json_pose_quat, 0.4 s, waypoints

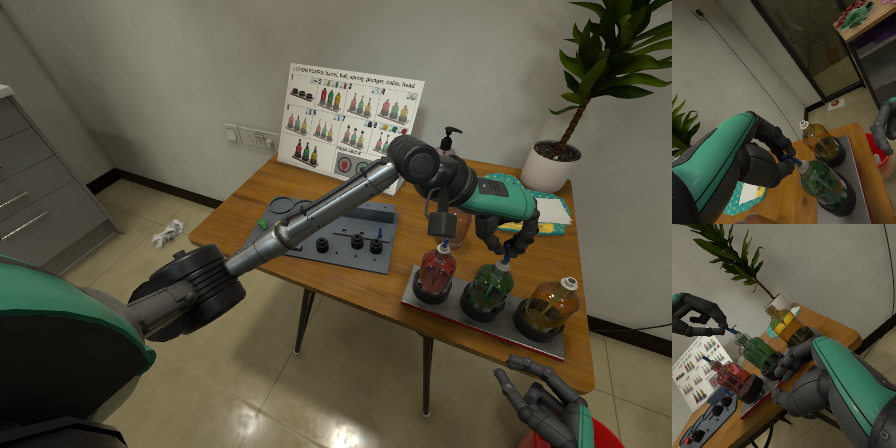R 376 -101 818, 53 84 -14, 84 -54 0, 15, tips 15 32 124, 23 61 125, 6 62 125, -10 40 66, -22 39 60. L 506 -44 937, 13 -29 -95, -34 88 -32, 0, tips 15 -39 124, 24 -54 125, 6 -53 125, -10 -40 64, -22 -39 58. Base. Head 27 39. Camera 128 39 1303, 61 35 -71, 45 -89 -5
{"right": {"position": [0.376, -0.101, 0.818], "rotation": [0.315, -0.662, -0.364, -0.574], "gripper": 0.015, "thumb": [0.015, 0.032, 0.124], "index": [0.023, 0.061, 0.125], "middle": [0.006, 0.062, 0.125], "ring": [-0.010, 0.040, 0.066], "little": [-0.022, 0.039, 0.060]}, "left": {"position": [0.506, -0.044, 0.937], "rotation": [0.036, -0.184, 0.969, -0.158], "gripper": 0.000, "thumb": [0.015, -0.039, 0.124], "index": [0.024, -0.054, 0.125], "middle": [0.006, -0.053, 0.125], "ring": [-0.010, -0.040, 0.064], "little": [-0.022, -0.039, 0.058]}, "base": [0.000, 0.000, 0.000], "head": [0.470, 0.679]}

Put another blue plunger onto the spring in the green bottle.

{"right": {"position": [0.376, -0.100, 0.818], "thumb": [0.015, 0.031, 0.124], "ring": [-0.010, 0.041, 0.066], "little": [-0.021, 0.039, 0.060]}, "left": {"position": [0.505, -0.041, 0.932], "rotation": [0.037, -0.185, 0.969, -0.158], "index": [0.024, -0.053, 0.125], "middle": [0.006, -0.052, 0.125], "little": [-0.021, -0.039, 0.059]}}
